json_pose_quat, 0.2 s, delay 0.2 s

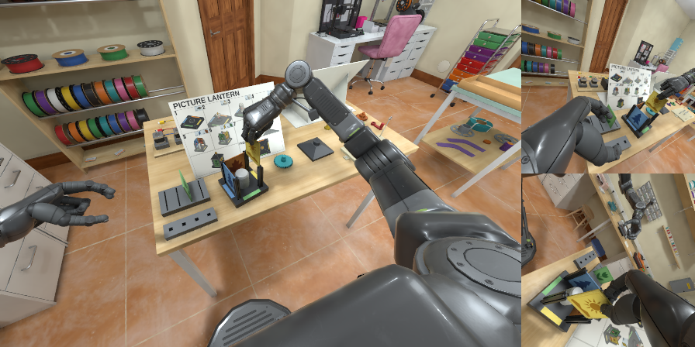R 531 -197 1078, 31 18 -93, -27 96 9, 0, tips 16 41 124, 24 54 125, 7 54 125, -10 42 56, -22 42 51. L 402 196 1111, -7 -82 -57, -100 9 0, 50, tips 15 -15 124, 24 -79 126, 6 -80 125, -10 -40 67, -22 -39 60. Base. Head -23 48. Camera 65 -29 1467, 61 -26 -75, -38 -92 0
{"right": {"position": [0.531, -0.197, 1.078], "rotation": [0.169, -0.128, 0.975, 0.069], "gripper": 0.000, "thumb": [0.016, 0.041, 0.124], "index": [0.024, 0.054, 0.125], "middle": [0.007, 0.054, 0.125], "ring": [-0.010, 0.042, 0.056], "little": [-0.022, 0.042, 0.051]}, "left": {"position": [0.402, 0.196, 1.111], "rotation": [0.342, 0.597, -0.655, 0.313], "gripper": 0.050, "thumb": [0.015, -0.015, 0.124], "index": [0.024, -0.079, 0.126], "middle": [0.006, -0.080, 0.125], "ring": [-0.010, -0.040, 0.067], "little": [-0.022, -0.039, 0.060]}, "base": [0.000, 0.000, 0.000], "head": [-0.393, 0.840]}

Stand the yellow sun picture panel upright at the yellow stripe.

{"right": {"position": [0.532, -0.197, 1.066], "thumb": [0.017, 0.057, 0.118], "index": [0.023, 0.047, 0.123], "middle": [0.006, 0.044, 0.120], "little": [-0.021, 0.041, 0.051]}, "left": {"thumb": [0.015, -0.014, 0.124], "middle": [0.006, -0.079, 0.124], "little": [-0.021, -0.039, 0.060]}}
